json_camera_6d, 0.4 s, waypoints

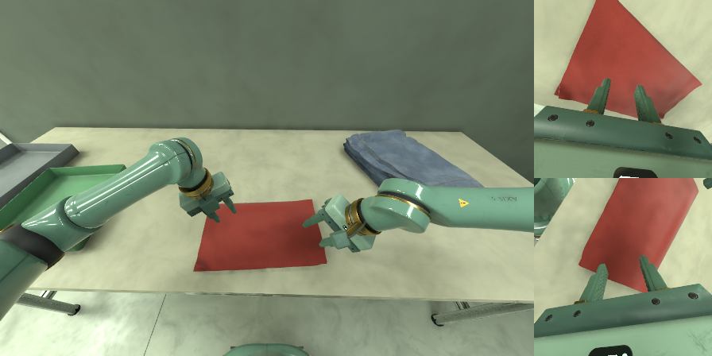R 124 138 448, -45 45 77, -65 -76 6, 52. L -116 96 488, 26 62 74, 88 -47 9, 40. Base. Head 0 46. Camera 1307, 0 -70 -72
{"right": {"position": [0.124, 0.138, 0.448], "rotation": [-0.612, 0.477, -0.631, -0.653, -0.755, 0.063], "gripper": 0.052}, "left": {"position": [-0.116, 0.096, 0.488], "rotation": [-0.401, -0.628, 0.667, 0.879, -0.468, 0.088], "gripper": 0.040}, "base": [0.000, 0.000, 0.000], "head": [0.000, 0.798]}

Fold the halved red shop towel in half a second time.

{"right": {"position": [0.088, 0.141, 0.449], "rotation": [-0.469, 0.650, -0.598, -0.822, -0.569, 0.027], "gripper": 0.057}, "left": {"position": [-0.094, 0.082, 0.501], "rotation": [-0.290, -0.665, 0.688, 0.940, -0.335, 0.072], "gripper": 0.051}, "base": [0.000, 0.000, 0.000], "head": [0.000, 0.799]}
